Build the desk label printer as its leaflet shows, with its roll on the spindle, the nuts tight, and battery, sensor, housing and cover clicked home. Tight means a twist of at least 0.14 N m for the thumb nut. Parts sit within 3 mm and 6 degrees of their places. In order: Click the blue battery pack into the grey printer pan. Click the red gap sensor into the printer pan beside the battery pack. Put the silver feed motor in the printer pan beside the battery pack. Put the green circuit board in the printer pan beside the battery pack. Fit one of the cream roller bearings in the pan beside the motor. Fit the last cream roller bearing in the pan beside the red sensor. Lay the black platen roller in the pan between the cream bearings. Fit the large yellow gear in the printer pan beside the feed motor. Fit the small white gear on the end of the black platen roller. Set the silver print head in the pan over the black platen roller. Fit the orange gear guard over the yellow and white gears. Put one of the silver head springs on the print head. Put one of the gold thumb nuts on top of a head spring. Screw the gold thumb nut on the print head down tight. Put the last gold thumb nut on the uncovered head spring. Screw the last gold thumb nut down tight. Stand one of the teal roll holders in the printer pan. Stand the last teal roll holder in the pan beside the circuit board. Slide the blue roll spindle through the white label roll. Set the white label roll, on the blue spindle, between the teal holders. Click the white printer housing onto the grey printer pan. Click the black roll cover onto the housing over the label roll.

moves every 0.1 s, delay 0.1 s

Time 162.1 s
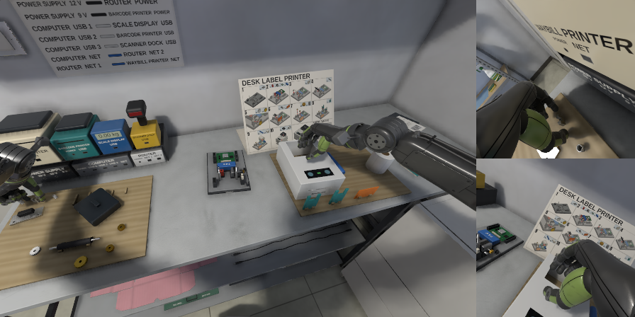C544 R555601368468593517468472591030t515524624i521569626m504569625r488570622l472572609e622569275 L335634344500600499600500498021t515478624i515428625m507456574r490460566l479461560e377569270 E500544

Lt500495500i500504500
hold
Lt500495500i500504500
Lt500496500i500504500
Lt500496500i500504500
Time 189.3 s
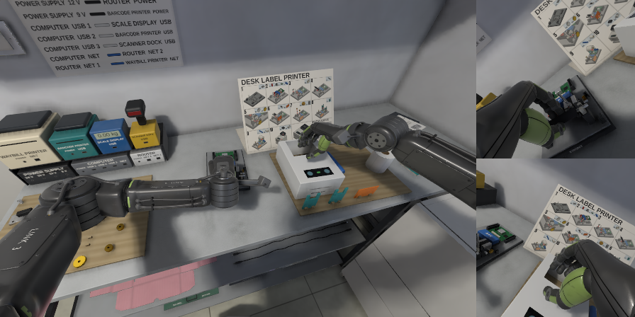C544 R554600368468593517468472591030t515524624i521569626m504569625r488570622l472572609e622569275 L493626360497593537511537408010t514466624i523441625m506441625r490457556l478458551e421582304 E500544

hold
hold
L499500498
L499500498500499499500
hold
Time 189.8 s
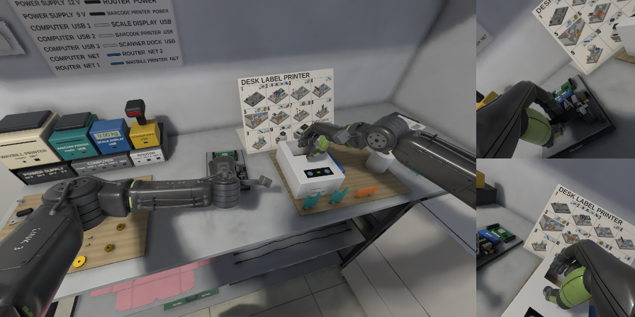C544 R554600368468593517468472591030t515524624i521569626m504569625r488570622l472572609e622569275 L493626360496593537512537408010t515466624i523441625m506441625r490457556l478458551e422583304 E500544

L499500498500499499500
L499500498500499499500
L499500498500499499500
hold
hold
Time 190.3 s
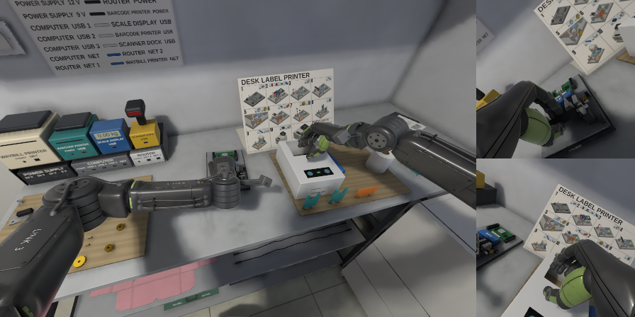C544 R554600368468593517468472591030t515524624i521569626m504569625r488570622l472572609e622569275 L493626360497593537514537408010t515466624i523441625m506440625r490457556l478458551e422583304 E500544

hold
L499500499500500499500
L499501499500500498500
L499501499500500497500
L499502499500500497500
L499502499501500497500
hold
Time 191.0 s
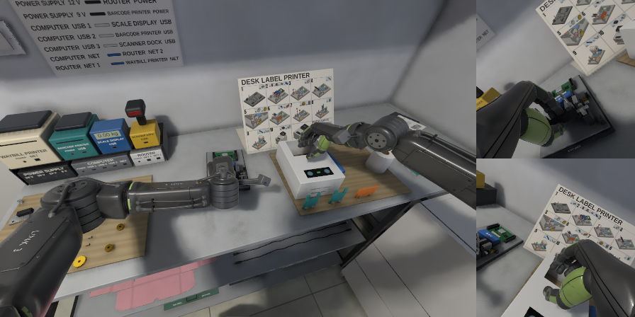C544 R554600368468593517468472591030t515524624i521569626m504569625r488570622l472572609e622569275 L493626360500593537516537408010t514466624i523441625m506440625r490457556l478458551e421584303 E500544

L499502499500500499500
hold
L499499499500500500500
L499499499500500501500
hold
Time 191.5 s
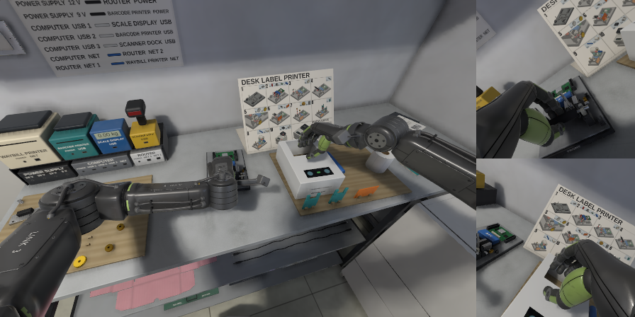C544 R554600368468593517468472591030t515524624i521569626m504569625r488570622l472572609e622569275 L493626360502592538516537409010t514466624i523441625m506440625r490457556l478458551e421584303 E500544

hold
hold
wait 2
L499499499499500500500
L499498500
L500498500
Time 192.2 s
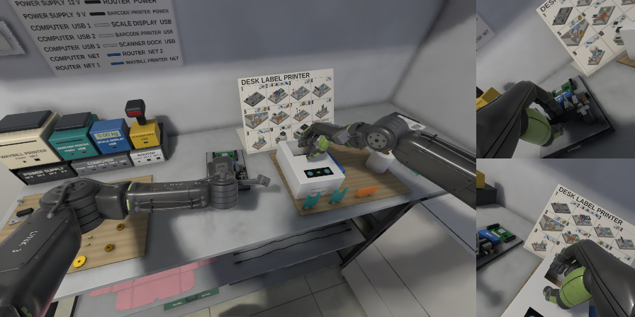C544 R554600368468593517468472591030t515524624i521569626m504569625r488570622l472572609e622569275 L493626360501593537516537408010t514466624i523441625m506440625r490457556l478458551e421584303 E500544

hold
L501499499
hold
L500500499500501500500
Lt504482494
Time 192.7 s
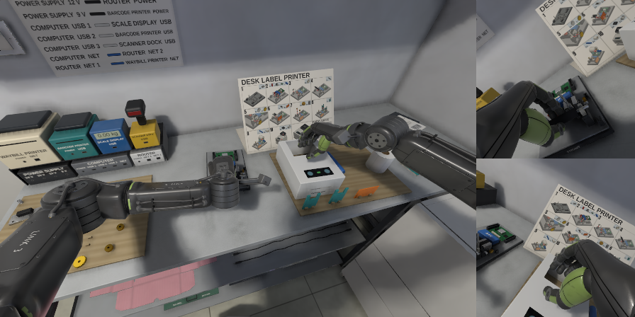C544 R554600368468593517468472591030t515524624i521569626m504569625r488570622l472572609e622569275 L493626360501593537515536408010t514466624i523441625m506441625r490457556l478458551e422584303 E500544

L499501499
L499502499
L499503499
L499504499
L499499499
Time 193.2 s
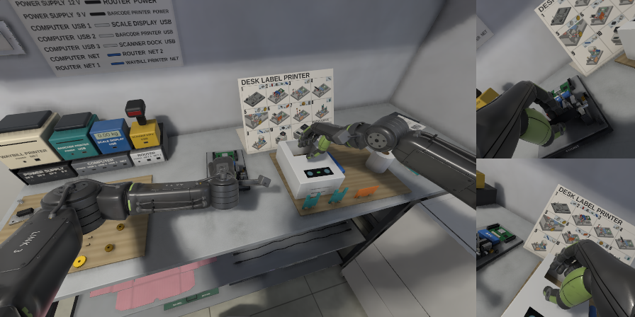C544 R554600368468593517468472591030t515524624i521569626m504569625r488570622l472572609e622569275 L494627360501593537515537408010t515466624i523441625m506441625r490457556l478458551e421584303 E500544

hold
hold
hold
hold
hold
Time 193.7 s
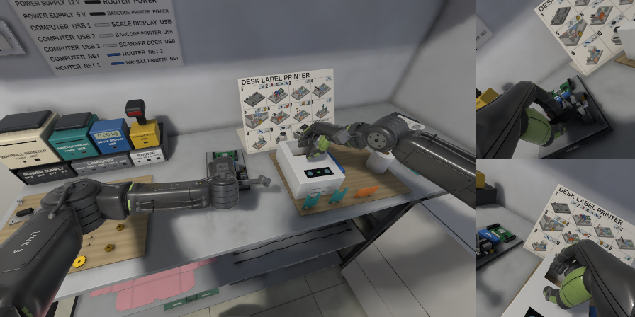C544 R554600368468593517468472591030t515524624i521569626m504569625r488570622l472572609e622569275 L494626360501593537515536408010t515466624i523441625m506441625r490457556l478458551e421584303 E500544

Lt502485495i499509497m500507497
Lt501494499i500503499m500503499
Lt500501500i500499500m500499500
Lt500503500i500497500m500497500
Lt500504500i499495500m500495500
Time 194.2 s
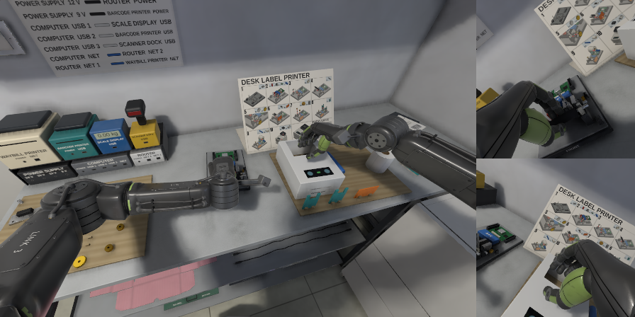C544 R554600368468593517468472591030t515524624i521569626m504569625r488570622l472572609e622569275 L493626360501593537515536408013t515468624i523440625m506440625r490457556l478458551e421584303 E500544

Lt500505500i500494500m500494500r500501502l500500502
Lr500502506l500501503
Lt500502500m500498500r500502504
Li501499500r500503504l501502505
L499497499r500502504l500501503
